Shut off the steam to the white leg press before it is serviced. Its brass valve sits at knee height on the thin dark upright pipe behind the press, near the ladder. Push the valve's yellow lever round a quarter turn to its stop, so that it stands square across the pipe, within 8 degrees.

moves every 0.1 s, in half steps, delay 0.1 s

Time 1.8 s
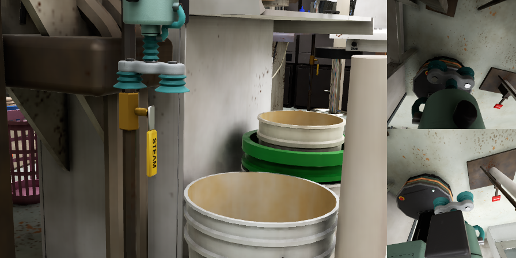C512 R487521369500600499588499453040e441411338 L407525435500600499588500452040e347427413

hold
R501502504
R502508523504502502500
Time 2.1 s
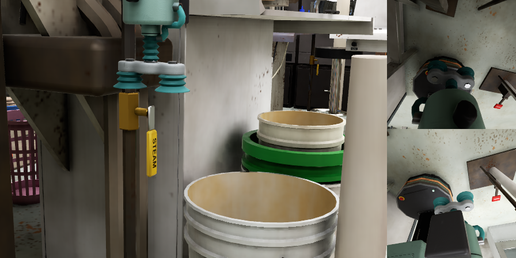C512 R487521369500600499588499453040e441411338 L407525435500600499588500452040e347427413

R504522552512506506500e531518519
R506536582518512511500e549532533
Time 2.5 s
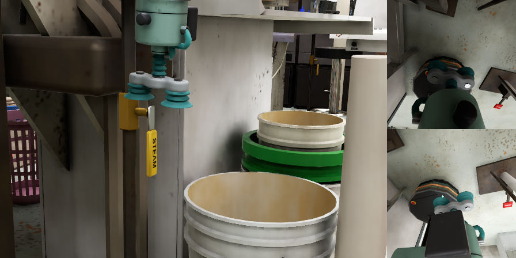C512 R488527384494599510585510448040e447415342 L407525435500600500588500452040e347427413

R501564636531528529500e589578546
R501564639535536537500e593592541
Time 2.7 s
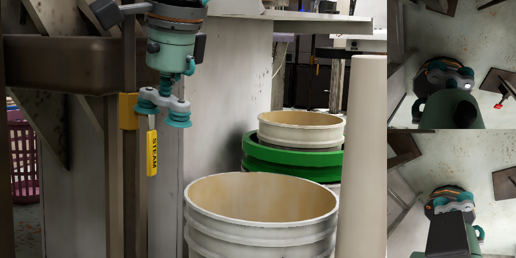C512 R488534398487597521578523442040e456422348 L407525435500600500588500452040e347427413

R503562632537540543500e591604535
R509556616533542545500e583608525
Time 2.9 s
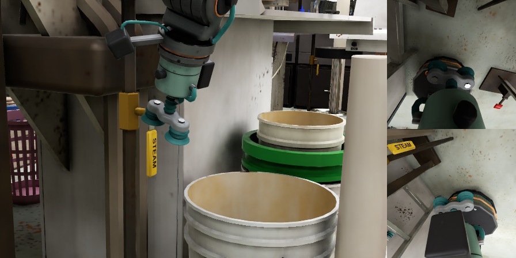C512 R488541413477591535564542436040e466432353 L407525435500600500588500452040e347427413

R515548594531542545500e574606515
R521538572527538543500e562598506
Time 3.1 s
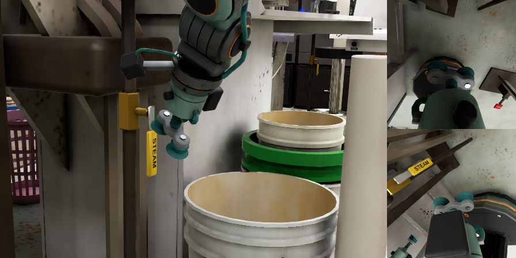C512 R489547425469581549545558433040e475444356 L407525435500600500588500452040e347427413

R524530552523534538500e552586499
R524522532517526530500e538566494
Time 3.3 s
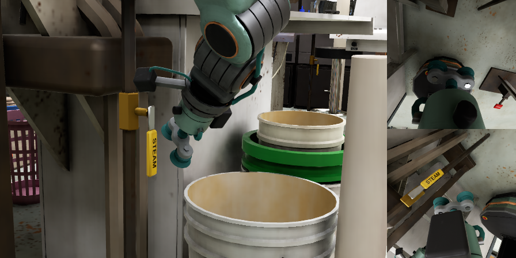C512 R492551433465571560526570433040e482455357 L407525435500600500588500452040e347427413

R518514517511518519500e524544495
R509506508
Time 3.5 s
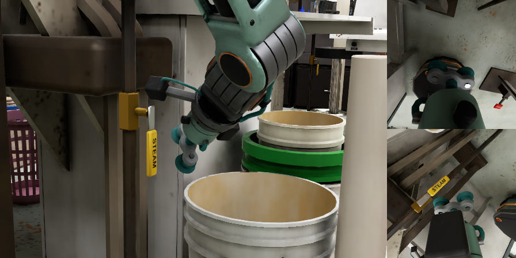C512 R494554435463565567513575435040e486462357 L407525435500600500588500452040e347427413

R502500503502502503500
R500498500
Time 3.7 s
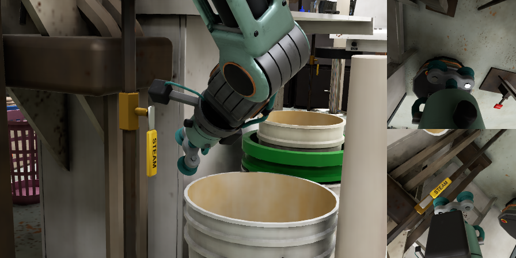C512 R495554436464563569510576436040e487465357 L407525435500600500588500452040e347427413

hold
hold
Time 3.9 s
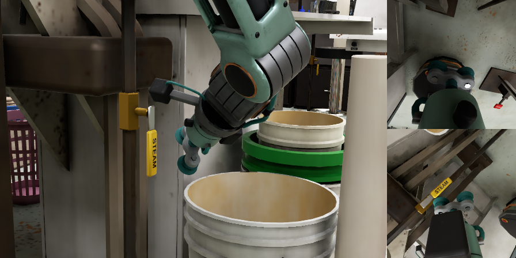C512 R495554436463562569510576436040e487465357 L407525435500600500588500452040e347427413

R496510515503498500500
R494522532503494500500
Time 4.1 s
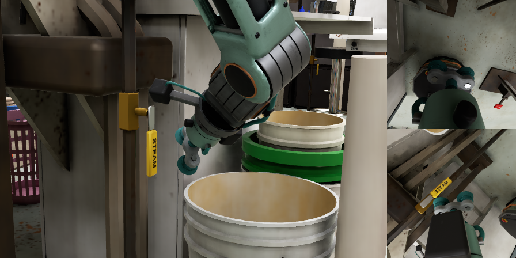C512 R495554436463562569510577437040e487465357 L407525435500600500588500452040e347427413

R490532547504492502500
R487538557505490504500
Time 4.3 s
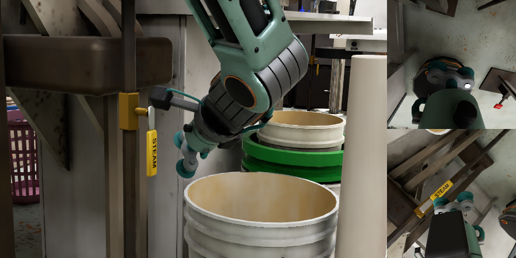C512 R494557441461561569512577438040e487469358 L407525435500600500588500452040e347427413

R481542559506488505500
R477542557508488504500
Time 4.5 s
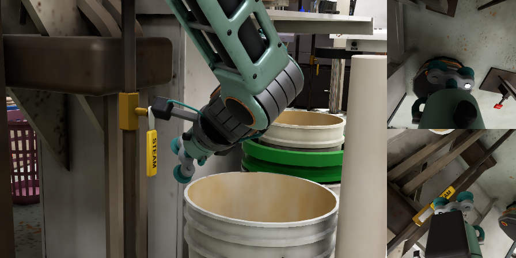C512 R492562448457559568513579440040e487478362 L407525435500600500588500452040e347427413

R476538548507490502500
R474532539506492501500
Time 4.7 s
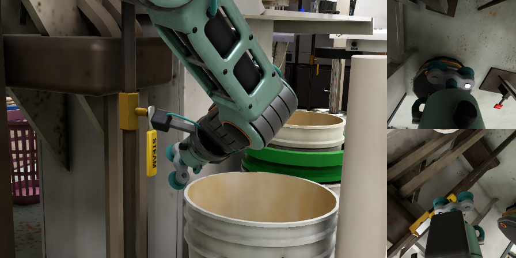C512 R489566454453557567514580442040e486489364 L407525435500600500588500452040e347427413

R474526529504496502500
R476520518
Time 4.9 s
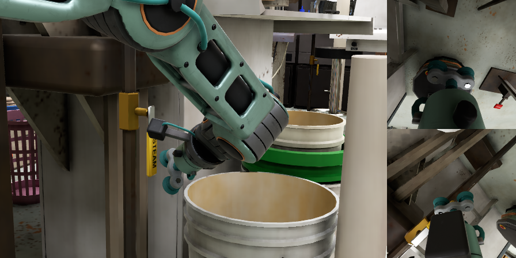C512 R487570457450555567516581444040e484498366 L407525435500600500588500452040e347427413

R480512503503500500500
R482508489505500504500
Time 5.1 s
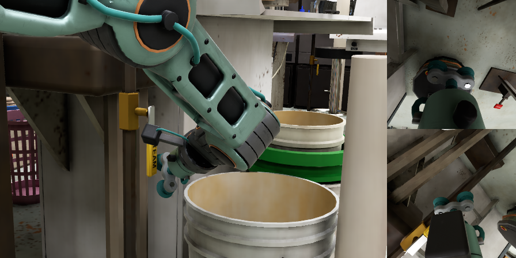C512 R484572459450555567515582445040e482501367 L407525435500600500588500452040e347427413

R481506474506500505500
R482504469509500506500
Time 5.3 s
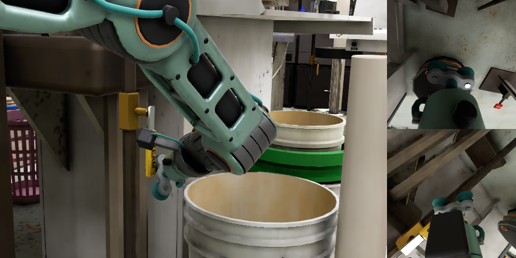C512 R482572457449552568514583446040e483500367 L407525435500600499588500452040e347427413

R477496465510500507500
R473492460512500509500
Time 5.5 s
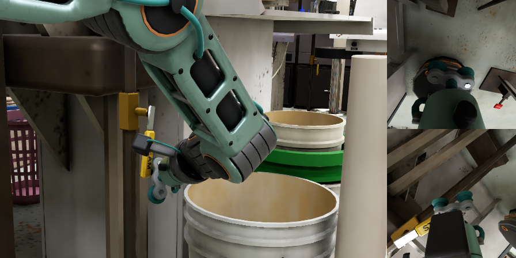C512 R480573454448549570511585449040e484498366 L407525435500600499588500452040e347427413

R470486460514500509500
R470480460514498509500
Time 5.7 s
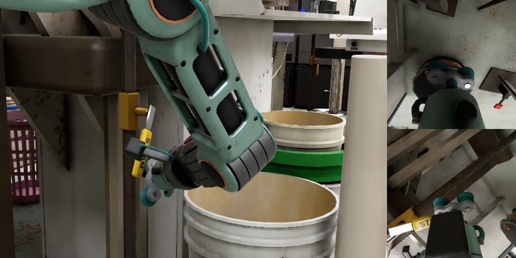C512 R478571449447543573508588453040e486495364 L407525435500600499588500452040e347427413

R471474464513498508500
R473468467513500508500
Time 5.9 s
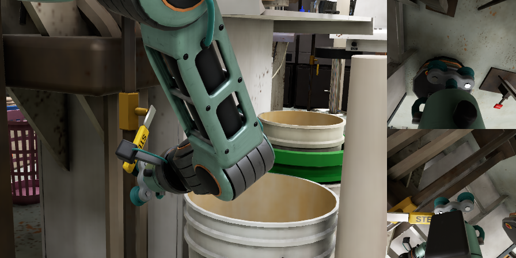C512 R475569445445538575505590458040e488493362 L407525435500600499588500452040e347427413

R473462473513498508500
R475460476512498509500
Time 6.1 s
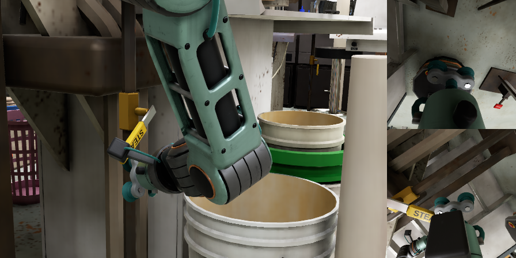C512 R472566442444533576502592462040e489490361 L407525435500600499588500452040e347427413

R480460483510498507500
R483462488512498506500
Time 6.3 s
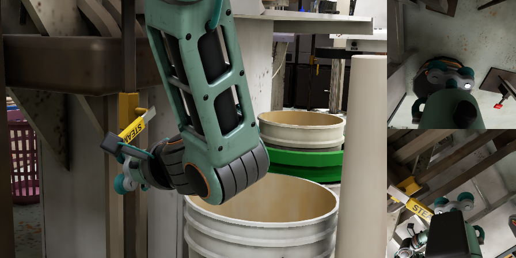C512 R470562440443528577499594465040e490488359 L407525435500600499588500452040e347427413

R488464491508500504500
R491468494505500504500
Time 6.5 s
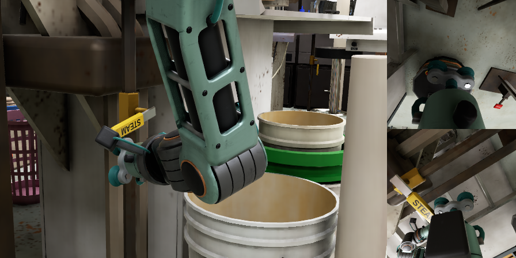C512 R468558439442524578497595469040e491486358 L407525435500600499588500452040e347427413

R492472496
R495478496
